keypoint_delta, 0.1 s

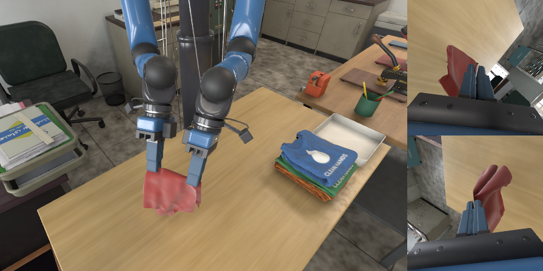R -120 437 379, -10 86 -50, 34 51 79, 2. L -20 440 341, -24 86 -46, -27 -51 -82, 7. Base. Camera 650, 0 66 75, 100 0 0

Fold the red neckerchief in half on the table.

R491533511497506510496500503 L489532505497506513497501506 B500500500
